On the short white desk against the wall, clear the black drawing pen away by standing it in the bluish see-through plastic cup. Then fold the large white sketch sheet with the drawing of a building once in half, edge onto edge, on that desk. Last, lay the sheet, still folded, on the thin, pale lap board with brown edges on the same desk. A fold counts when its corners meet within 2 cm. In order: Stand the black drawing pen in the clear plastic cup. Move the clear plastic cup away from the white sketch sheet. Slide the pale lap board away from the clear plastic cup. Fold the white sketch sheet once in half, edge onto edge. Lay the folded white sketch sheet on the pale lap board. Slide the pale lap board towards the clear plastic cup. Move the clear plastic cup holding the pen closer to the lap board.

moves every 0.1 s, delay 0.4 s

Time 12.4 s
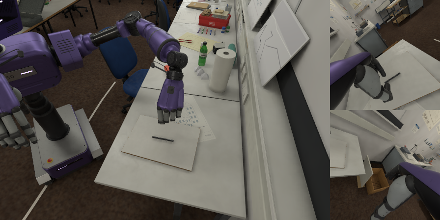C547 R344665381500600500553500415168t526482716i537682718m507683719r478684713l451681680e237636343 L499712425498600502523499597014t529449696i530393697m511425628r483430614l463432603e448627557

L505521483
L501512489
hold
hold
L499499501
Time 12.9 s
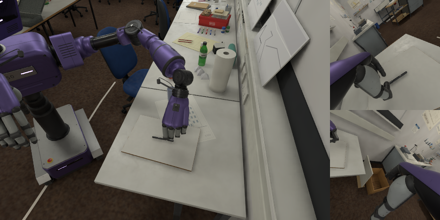C547 R344665381500600500553500415168t526482716i537682718m507683719r478684713l451681680e237636344 L504727411498600502524499597013t529445695i530390698m511424630r483430616l463432604e450633540

L500506502
L501514504
L501517504499499499500
L501516503
L500514502e501510485
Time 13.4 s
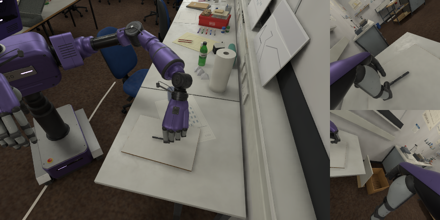C547 R344665381500600500553500415168t526482716i537682718m507683719r478684713l451681680e237636344 L505730410500600500523500597013t529445695i530390698m511424630r483430616l463432604e451634541

L500514502499500499500e502510483
L500509503
hold
L499496501
hold
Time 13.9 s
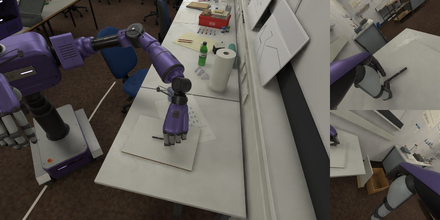C547 R344664381500600500553500415168t526482716i537682718m507683719r478684713l451681680e237636344 L506738411501600499522501598013t529445695i530390698m511424630r483430616l463432604e451637542

hold
hold
hold
L499497503
hold
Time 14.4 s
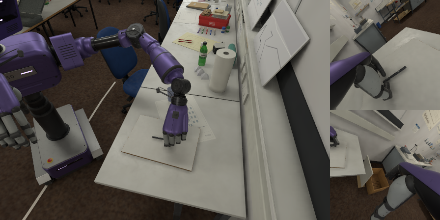C547 R344665381500600500553500415168t526482716i537682718m507683719r478684713l451681680e237636344 L506740411501600499522501598013t529445695i530390698m511424630r483430616l463432604e452637542

hold
hold
L499499501
L499501501
L498504500500500501500
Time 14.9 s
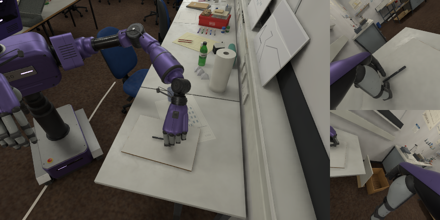C547 R344665381500600500553500415168t526482716i537682718m507683719r478684713l451681680e237636344 L506740412501600499522501598013t529445695i530390698m511424630r483430616l463432604e452637543

L498505500
L499504500
L499503501501500500500
R499499501 L498499502500500500500
hold
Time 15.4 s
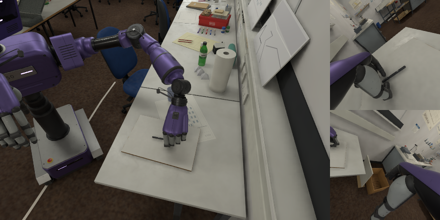C547 R344665381500600500553500415168t526482716i537682718m507683719r478684713l451681680e237636344 L505741411500600499522501597012t529445695i530390698m511424630r483430616l463432604e452638542

hold
hold
Li500501500
hold
L500499502501500500500t500496500i500505500
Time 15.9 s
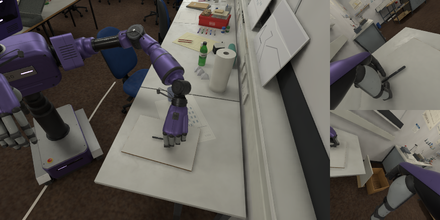C547 R344665381500600500553500415168t526482716i537682718m507683719r478684713l451681680e237636343 L505741411500600499522501597012t529445695i530390698m511424630r483430616l463432604e452639542

hold
Lt500496500i501505500
Li501505500
Lt500498500i501505500
Lt500498500i500505500
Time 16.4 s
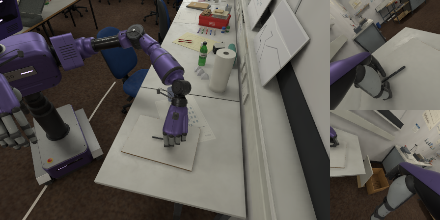C547 R344665381500600500553500415168t526482716i537682718m507683719r478684713l451681680e237636343 L505741411500600499522501597008t530443696i530394698m511424630r483430616l463432604e452638541

Lt500497500i500505500
Lt500496500i500505500
Lt500496500i500505500
Lt500496500i501505500
Lt500500499i500501499r500500499
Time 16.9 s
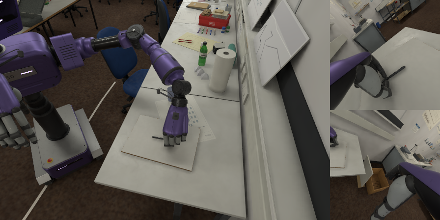C547 R344665381500600500553500415168t526482716i537682718m507683719r478684713l451681680e237636343 L505741411500600499522501597000t530439696i531400698m511424630r483430616l463432604e452638541

Lt500498498i500503498m500500495r500499495l500499496
Lm500501494r500500495l501499495
Lt500496499i500503499m500501494r500500495l501499496
L499499501m500500494r500500495l501499496
Lm500500494r500499495l501499496
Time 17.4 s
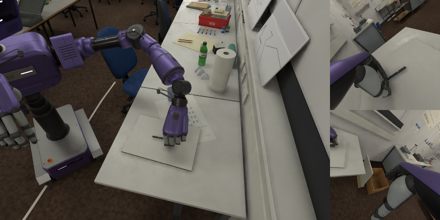C547 R344665381500600500553500415168t526482716i537682718m507683719r478684713l451681680e237636343 L505742411500600500522501597000t529437695i532404698m511424628r483430614l463431603e452638541

Lm500500495r500499495l500499496
Lm500500495r499499495l500499496
hold
Lm500498497r499498497l500499497
hold
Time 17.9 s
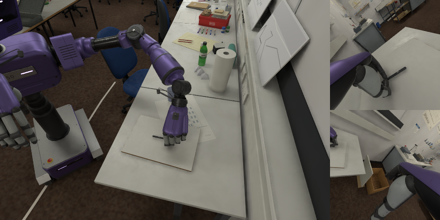C547 R344665381500600500553500415168t526482716i537682718m507683719r478684713l451681680e237636343 L505742411500600499522501597000t529436695i532404698m512424618r483429606l463429595e452638541

L498497501m500499498r500498498
L499494501
L500490502
L501485502500500499500
L500478504499500497500
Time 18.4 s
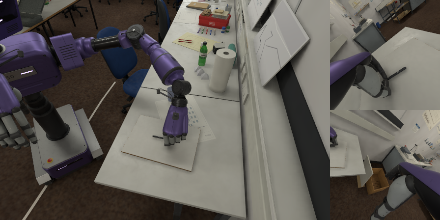C547 R344665381500600500553500415168t526482716i537682718m507683719r478684713l451681680e237636343 L505742411500600499522501597000t529436695i531404698m512422613r482427601l462428591e452638541

L499467508499500495500
L500459512499500494500
L501454514499500493500
L500455516499500493500
L500455516499500494500e494483506
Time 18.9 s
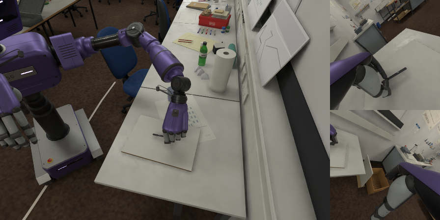C547 R344665381500600500553500415168t526482716i537682718m507683719r478684713l451681680e237636344 L506735412503600499522501597000t529436695i531404698m512422612r483427600l462428591e451636543

L499454516500501494500
L497453516500501494500
L497456520500500493500
L498460525500500494500
L500466531501500495500
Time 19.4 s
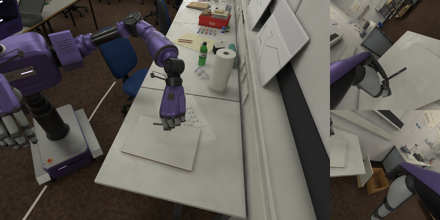C547 R344665381499600500553500415168t526482716i537682718m507683719r478684713l451681680e237636344 L507709419518598494522502598000t529436695i531404698m512422612r483427600l462428591e447625562

L501475537501500495500
L502485543501500496500
L504493547502500497500
L506498549503500498500
L507500549503500499500
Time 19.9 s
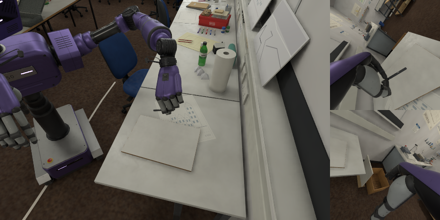C547 R344665381500600500553500415168t526482716i537682718m507683719r478684713l451681680e237636344 L507690432531595490522503598000t529436695i531404698m512422612r483427600l462428591e442625581

L506500549503500500500
L504500548504500500500
L503500546505500499500
L502501543505499499500
L503502542505499500500
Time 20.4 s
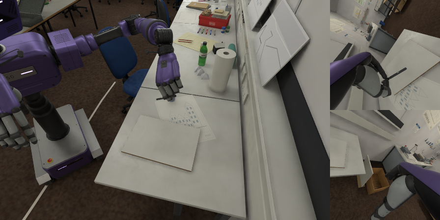C547 R344665381500600500553500415168t526482716i537682718m507683719r478684713l451681680e237636343 L510688455538592487523505597000t529436695i531404698m512422612r483427600l462428591e441650601

L503502544505500500500e498507503
L502500545506500499500t502496499i501504499r499499500e497502505
L501498544506500499500e498501503
L503497542506500499500e498499504
L503499536506500500500
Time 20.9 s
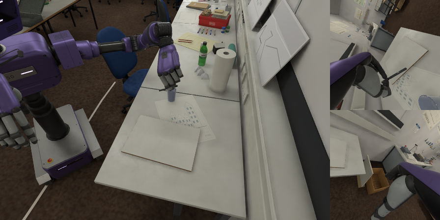C547 R344665381500600500553500415168t526482716i537682718m507683719r478684713l451681680e237636343 L513688477542589485522506597000t529436695i531404698m512422612r483427600l462428591e439688603

L502499528505500500500
L501498516
L500499506505499501500
hold
hold
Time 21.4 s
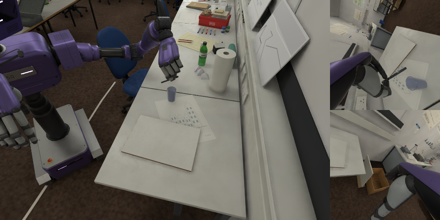C547 R344665381500600500553500415168t526482716i537682718m507683719r478684713l451681680e237636343 L515688498546587485523505597000t530436696i532404698m512422612r482426601l462428591e435704603

L499497502500500496500
L500497503498500491500
L500498502497500486500
L502498501497500483500
L502497502497501482500
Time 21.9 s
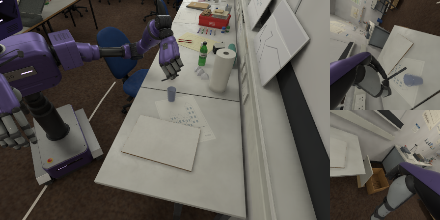C547 R344665381500600500553500415168t526482716i537682718m507683719r478684713l451681680e237636343 L515687500548587489522501598000t530436696i532404698m512422612r482426601l462428591e435702604

L502496502497501483500
L503496502497501483500
L504498503497500483500
L503500503496500483500
L503502503496501483500
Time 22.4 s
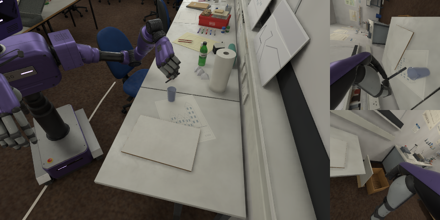C547 R344665381500600500553500415168t526482716i537682718m507683719r478684713l451681680e237636343 L518685500572568484522500598000t530436696i532404698m512422612r482426601l462428591e428720603

L501510503498501489500
L499519503499500495500
L497523503
L495522504
L493519504
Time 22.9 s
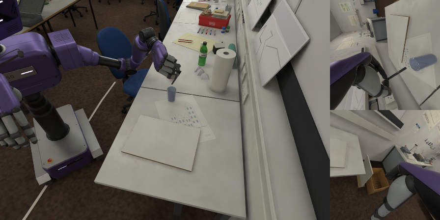C547 R344665381500600500553500415168t526482716i537682718m507683719r478684713l451681680e237636343 L521685501588544480522499597000t530436696i532404698m512422612r482426601l462428591e416739601

L492519504
L492521503501500501500
L492521502
L492520501
L494519502
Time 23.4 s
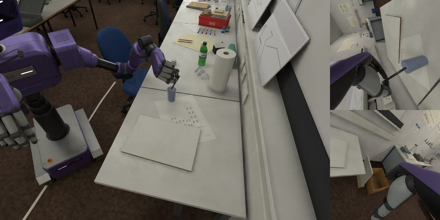C547 R344665381500600500553500415168t526482716i537682718m507683719r478684713l451681680e237636343 L519696503589542480522499598000t530436696i532404698m512422612r482426601l462428591e407749601

L495519502
L494517501
L496509501
L498502501
L499499501
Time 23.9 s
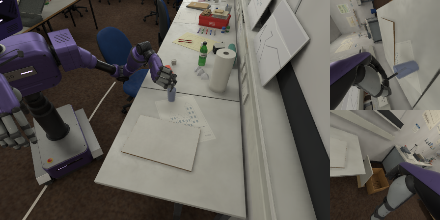C547 R344665381500600500553500415168t526482716i537682718m507683719r478684713l451681680e237636343 L516707503589542481522498598000t530436696i532404698m512422612r482426601l462428591e400755602

hold
hold
hold
hold
L499498500
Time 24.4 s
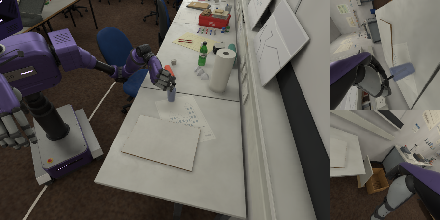C547 R344665381500600500553500415168t526482716i537682718m507683719r478684713l451681680e237636343 L514710503588542481522498598000t530436696i532404698m512422612r482426601l462428591e396758602

hold
hold
hold
Lt500498500i500502499
Lt500501500i500500501l500500501
Lt500502500i500498500l500500501
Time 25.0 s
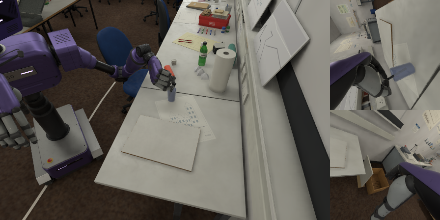C547 R344665381500600500553500415168t526482716i537682718m507683719r478684713l451681680e237636343 L514710503588543481522498598000t530436696i532404698m512422612r482426601l462428591e396757602

Lt500504500i500496500l501500500
Lt500510500i499487499m500501508r501503505l501501503
Lt499518500i497481499m499502512r500502508l502505506
Lt499514500i498484500m499501512r500501506l502504506
Li498491500m499500508r500500504l501502505
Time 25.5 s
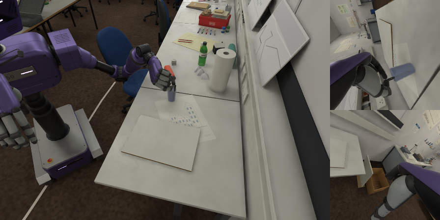C547 R344665381500600500553500415168t526482716i537682718m507683719r478684713l451681680e237636343 L514710503588543481522498598000t530437696i532403698m512422612r482426601l461428592e396757602

Lm500499505r500500504
Ll501500503
Lt500499500m500500502r500500504l501500503
Ll501500503
L498493501r500501503l500499502
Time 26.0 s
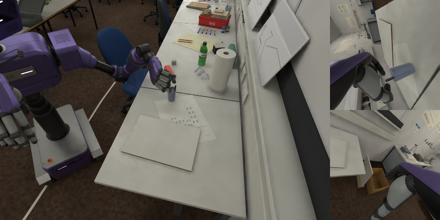C547 R344665381500600500553500415168t526482716i537682718m507683719r478684713l451681680e237636343 L514710503588543481522498598026t529455696i529382698m511424628r483428610l462432600e396757602

L496483501l500499502
L494474501499499502500e520487495
L493471502497496505500
L495477502495493509500
L496486502494491512500
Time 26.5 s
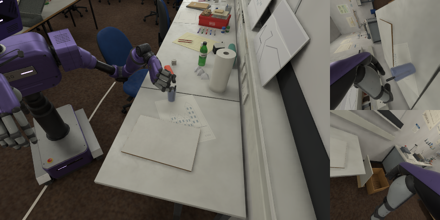C547 R344665381500600500553500415168t526482716i537682718m507683719r478684713l451681680e237636343 L514707503588542481522499598025t529454696i529382698m511424630r483429615l463432604e398756602

L497493502493491513500
L498495502492490513500
L498496502492490513500
L498496502493490512500
L498495503493490512500
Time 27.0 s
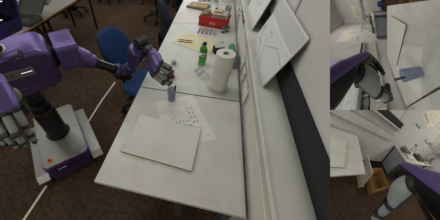C547 R344665381500600500553500415168t526482716i537682718m507683719r478684713l451681680e237636343 L511698504582556487509510599025t529454696i529382698m511424630r483429615l462432605e407750599

L498495502492490513500
L498495502492491513500
L498495503493491513500
L498495503493490513500
L499496503493490512500
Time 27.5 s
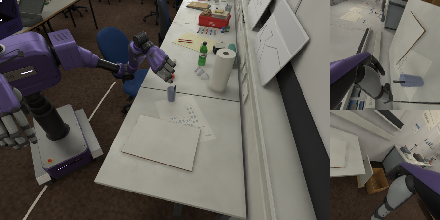C547 R344665381500600500553500415168t526482716i537682718m507683719r478684713l451681680e237636343 L509698505567574492485524596025t529454696i529381698m511424630r483429615l462432605e414746595

L500496503493490512500
L499496503493490513500
L498496503493490513500
L499496504493490513500
L499496504493490512500
